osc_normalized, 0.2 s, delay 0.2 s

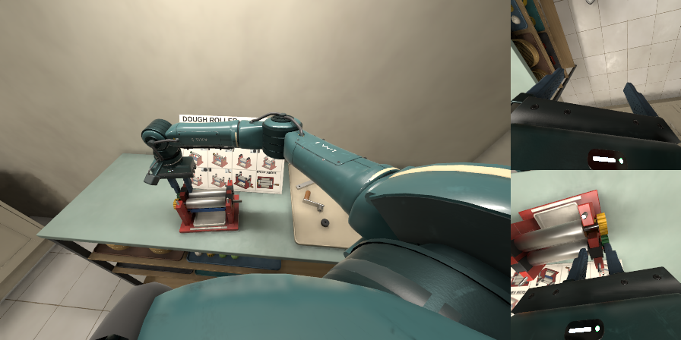R 540 -29 127, 0 0 -100, 47 88 0, 31. L 275 419 253, 0 0 -100, -50 87 0, 110. Base. Head -31 43. Camera 100 -43 562, 62 -38 -69, -52 -86 0

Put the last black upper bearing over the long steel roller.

[-0.051, -0.104, 0.248, 0.006, 0.010, -0.056, 0.38, 0.000, 0.000, 0.000, 0.000, 0.000, 0.000, -1.00, 0.000, 0.000, 0.000, 0.000, 0.000]
